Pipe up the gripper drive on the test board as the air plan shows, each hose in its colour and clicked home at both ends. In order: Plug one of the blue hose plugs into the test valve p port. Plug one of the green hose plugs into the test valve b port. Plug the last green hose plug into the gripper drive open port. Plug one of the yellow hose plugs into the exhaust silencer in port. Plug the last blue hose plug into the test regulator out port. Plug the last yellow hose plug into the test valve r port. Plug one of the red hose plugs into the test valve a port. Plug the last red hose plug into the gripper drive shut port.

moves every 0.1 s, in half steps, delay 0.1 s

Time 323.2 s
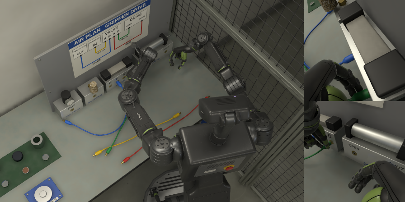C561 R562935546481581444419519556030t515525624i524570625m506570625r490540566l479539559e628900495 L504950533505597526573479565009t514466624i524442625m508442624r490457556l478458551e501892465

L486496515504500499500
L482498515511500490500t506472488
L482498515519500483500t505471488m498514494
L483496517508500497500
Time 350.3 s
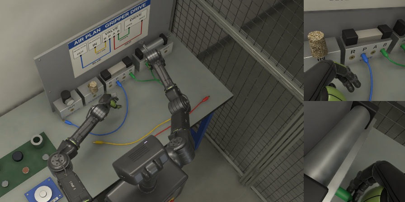C561 R529950552466594497572528563004t513535624i523558625m506550626r490542556l478542551e560909468 L485934483562576522553480418030t515476624i524431625m506431625r490460566l479461560e431888385

R476490510515498488500
R475490509517498488500
R477494508
R486496503t503512496i499495498m500497497r500499502l500499501
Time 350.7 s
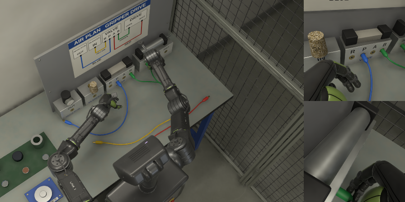C561 R529949552471596500573523564004t513535624i523559626m506550626r490543556l478542551e559909468 L485934482562576522553480418030t515476624i524431625m506431625r490460566l479461560e431888385

R495498498505498502500t502500499i500503499m500508499r500497506l501499503
R498498494t502492500i500508500m500517501r500497509l501498507
R500496494t502490500i501508500m500516500l500499505
R502496495t501490501i501507500m500512500
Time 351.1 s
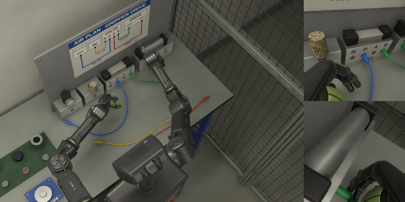C561 R528950551470596502573521565011t514535624i523563625m506558625r490541561l479540554e562911467 L484934483562576522554480418030t515476624i524431625m506431625r490460566l479461560e431888384

Rt500496500i500503500m500504499r500500502l500500502
Ri499500500m500501500
Ri500499500m500499500
Rl500500501
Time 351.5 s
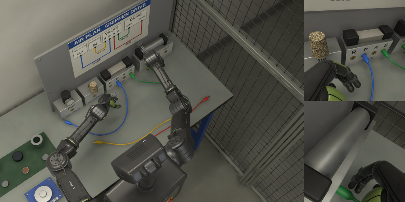C561 R529950551470595502573521565028t515526624i524569625m506569625r490540565l478540558e563911467 L484934483562576522554480418030t515476624i524431625m506431625r490460566l479461560e431888385

hold
hold
R502496495l501499501
R502496495
